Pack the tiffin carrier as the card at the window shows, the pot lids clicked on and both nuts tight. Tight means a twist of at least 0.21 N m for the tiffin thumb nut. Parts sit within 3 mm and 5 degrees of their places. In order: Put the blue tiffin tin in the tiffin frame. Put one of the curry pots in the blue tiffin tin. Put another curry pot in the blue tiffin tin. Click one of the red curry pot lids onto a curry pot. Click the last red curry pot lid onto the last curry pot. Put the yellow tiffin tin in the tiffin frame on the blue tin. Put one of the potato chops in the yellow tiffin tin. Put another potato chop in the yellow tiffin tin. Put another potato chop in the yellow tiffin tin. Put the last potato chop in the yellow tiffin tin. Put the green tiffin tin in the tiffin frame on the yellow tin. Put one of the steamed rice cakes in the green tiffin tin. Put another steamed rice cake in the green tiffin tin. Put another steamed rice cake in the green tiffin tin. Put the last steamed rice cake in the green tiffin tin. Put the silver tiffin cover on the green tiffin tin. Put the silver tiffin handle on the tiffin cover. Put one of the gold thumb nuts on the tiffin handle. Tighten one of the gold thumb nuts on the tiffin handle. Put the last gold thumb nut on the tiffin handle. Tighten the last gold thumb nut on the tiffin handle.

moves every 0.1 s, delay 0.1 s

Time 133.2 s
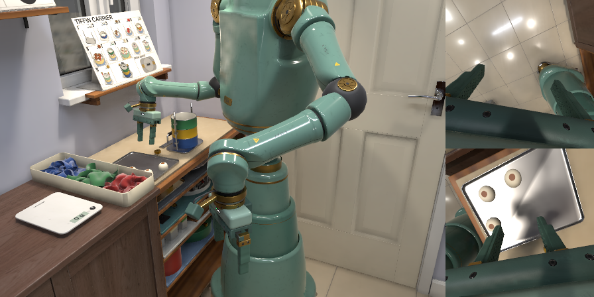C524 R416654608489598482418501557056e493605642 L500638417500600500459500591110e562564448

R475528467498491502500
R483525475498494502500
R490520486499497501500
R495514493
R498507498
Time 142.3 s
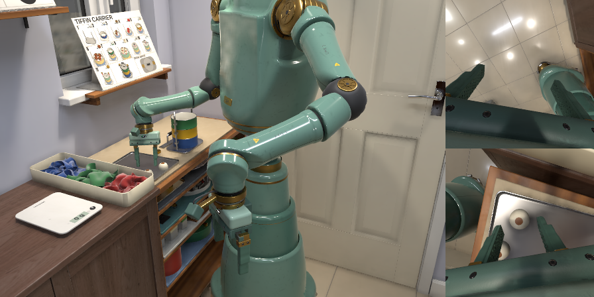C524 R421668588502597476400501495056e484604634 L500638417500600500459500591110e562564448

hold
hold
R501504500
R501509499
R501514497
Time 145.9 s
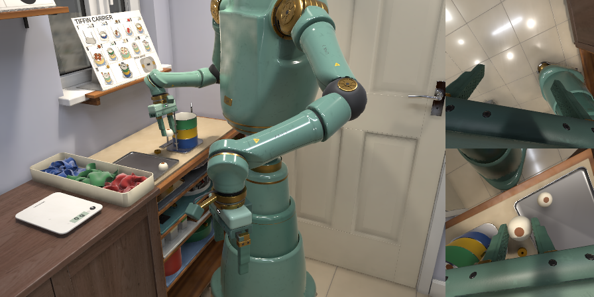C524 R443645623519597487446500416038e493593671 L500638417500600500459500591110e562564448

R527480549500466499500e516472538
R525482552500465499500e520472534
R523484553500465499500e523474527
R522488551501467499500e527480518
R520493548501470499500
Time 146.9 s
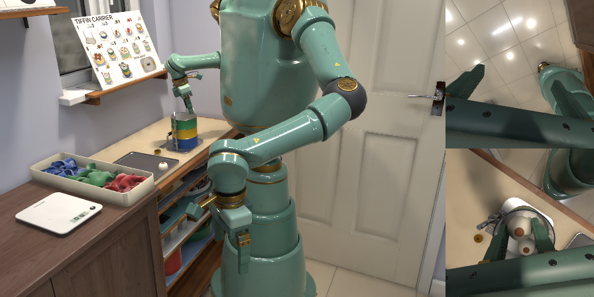C524 R460638662523597508532500405038e514580686 L500638417500600500459500591110e562564448

R500502499
hold
hold
R500507501e503507492
R499515502
R499521501
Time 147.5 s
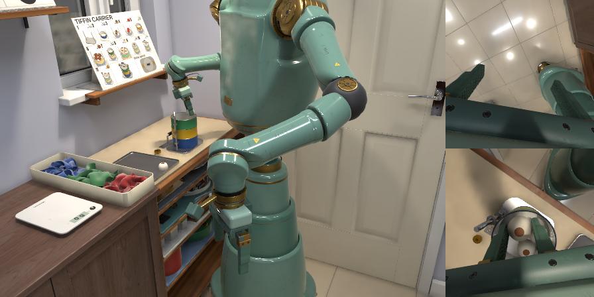C524 R460642663523597508532500405038e515583682 L500638417500600500459500591110e562564448

R499523500
R500519500
R500512500e503508491
R500505500
R500502500500500500515
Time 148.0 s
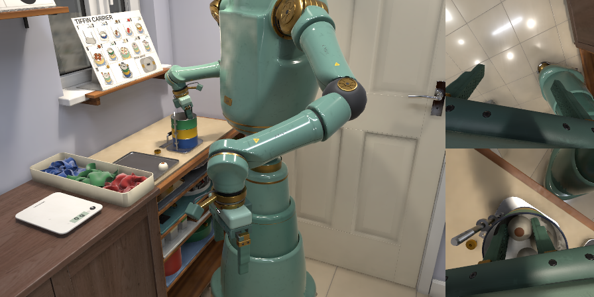C524 R460651663523597508532500405038e516587677 L500638417500600500459500591110e562564448

R500500500500500500505
hold
R500499500
hold
hold
hold
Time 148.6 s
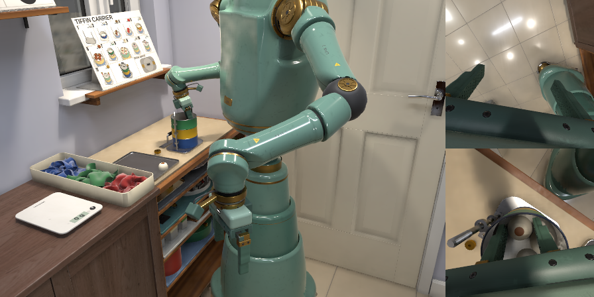C524 R460651663523597508532500405043e516587677 L500638417500600500459500591110e562564448

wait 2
Re498495505
Re494487516
Re490480524
Re487477526
Re487479522
hold
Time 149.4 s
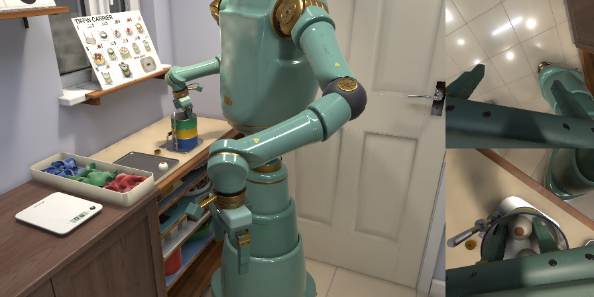C524 R460651663523597508532501405043e512580685 L500638417500600500459500591110e562564448

hold
hold
R498492499
R496483499
R493473497500501501500
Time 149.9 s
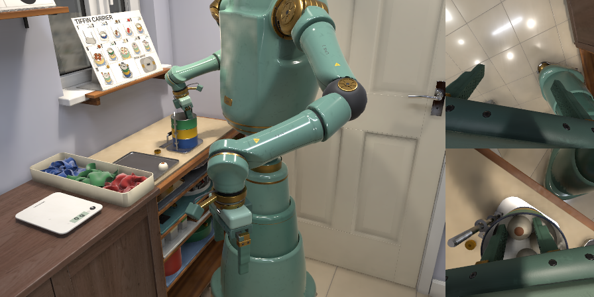C524 R459649662523597508532500405043e509576690 L500638417500600500459500591110e562564448

R491469492499502501500
R490475475499506503500
R489485457499511506513e484505498
R489497444498514509500e486520486
R488507439498515510500e489532475
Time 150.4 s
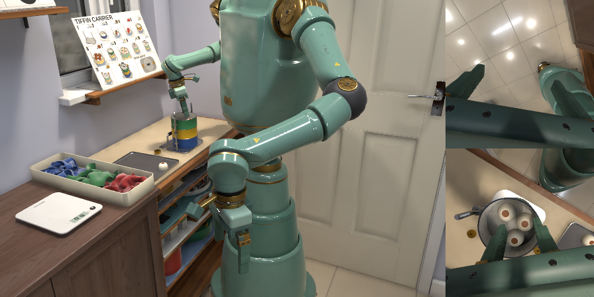C524 R455638652518598505524501403045e503573692 L500638417500600500459500591110e562564448

R484516439498516510500e489539465
R478523443499516510500e489542456
R474530445500514510500e491541450
R473534447500513510500e491537447
R474536451500512509500e491529449
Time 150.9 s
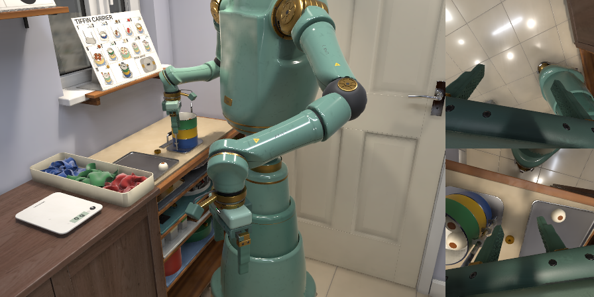C524 R445649620500600501494501400056e496595668 L500638417500600500459500591110e562564448

R475536456500511508500
R479533466501508506500
R485529476501506505500
R491522487
R496515494
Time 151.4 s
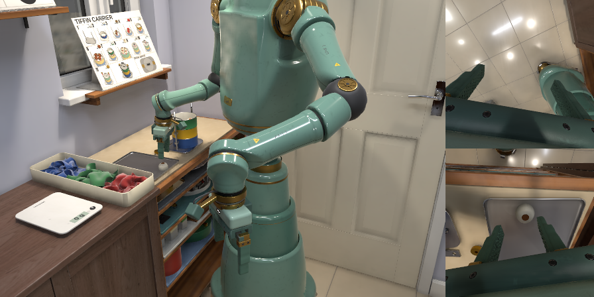C524 R435664602491600503479501402056e492602652 L500638417500600500459500591110e562564448

hold
R500502500
hold
hold
R500504501
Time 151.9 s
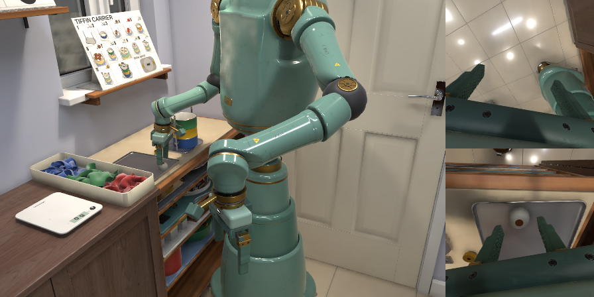C524 R434668601490599503478501402056e491602650 L500638417500600500459500591110e562564448

R499509501
R499514501
R499516500
R499513500
R499507499
